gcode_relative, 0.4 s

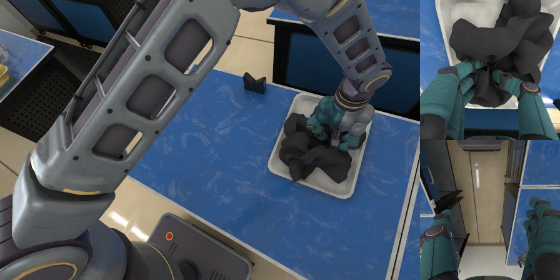R 713 116 348, 0 0 -100, 0 100 0, 202, tips 0 -119 232, 37 116 235, 0 116 235, -37 116 235. L 391 817 53, 0 0 -100, -100 -7 0, 13, tips 0 20 229, 37 -18 232, 0 -21 233, -37 -24 234. Camera 338 351 867, -39 30 -87, 85 48 -22

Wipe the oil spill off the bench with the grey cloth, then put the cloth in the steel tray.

T2 G91 G1 X3.2 Y0.4 Z0.9 A0.0 B0.0 C0.0 S22.1
T2 M100 (thumb) 0.0 25.6 8.1
T2 M100 (index) 0.0 -16.1 4.2
T2 M100 (middle) 0.0 -16.7 3.6
T2 M100 (ring) 0.0 -16.3 3.9
